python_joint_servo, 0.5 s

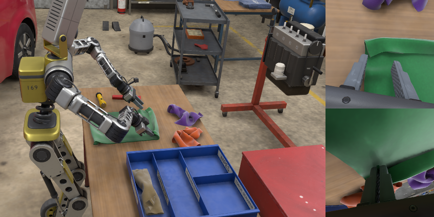R joints 59 31 -94 102 15 -63 -84, 504 -62 24, 68 14 -72, 0 98 19, 3. L joints 74 55 -109 114 16 -47 83, 496 199 54, 69 -15 -71, -21 -98 0, 40. Torso joints 433. Base. Camera 96 -1705 1130, 24 84 -49, 97 -23 7
right.servo_j([1.033, 0.533, -1.638, 1.777, 0.266, -1.101, -1.465])
right.gripper.move(0.003)
left.servo_j([1.295, 0.964, -1.904, 1.983, 0.284, -0.817, 1.447])
left.gripper.move(0.040)
torso.move(0.433)
base.move(0.000, 0.000, 0.000)

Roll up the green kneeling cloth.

right.servo_j([1.034, 0.532, -1.638, 1.778, 0.266, -1.104, -1.466])
right.gripper.move(0.000)
left.servo_j([1.298, 0.786, -1.836, 1.975, 0.254, -1.106, 1.626])
left.gripper.move(0.095)
